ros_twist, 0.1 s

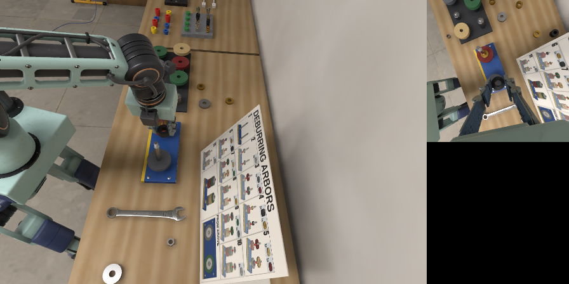R 420 151 215, -2 25 -97, 99 12 1, 32. Base. Camera 600 -221 758, -6 56 -83, 97 23 9

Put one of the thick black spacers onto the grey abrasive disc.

twist: {linear: {x: -0.067, y: -0.064, z: -0.020}, angular: {x: 0.00, y: 0.00, z: 0.00}}
gripper: {position: 0.022}
cmd_vel: {linear: {x: 0.000, y: 0.000}, angular: {z: 0.00}}
